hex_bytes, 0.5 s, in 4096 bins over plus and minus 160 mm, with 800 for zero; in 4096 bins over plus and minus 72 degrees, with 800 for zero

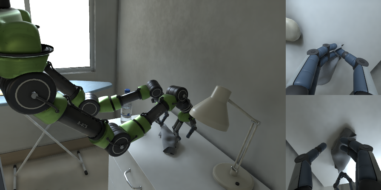R 245 592 932, -1 100 -1, -96 -1 -28, 34, tips 0 -26 146, 12 25 146, -12 25 146. L 148 642 1136, 0 100 0, 82 0 58, 0, tips 0 16 144, 12 1 145, -12 2 145. Camera 1633, 3 39 92, 100 -8 0

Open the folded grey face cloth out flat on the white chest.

7218828058007FF7C3B9B8008008008008008008008008008E87D16FF8028007CCFFF800800800800800800800800800
